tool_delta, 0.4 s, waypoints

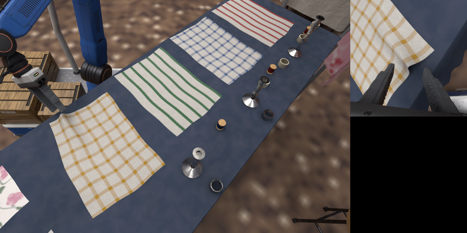R -412 736 442, 43 84 -34, -80 52 29, 57. Camera 791, 6 87 50, 100 -7 0

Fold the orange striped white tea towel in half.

R502502517521521551493
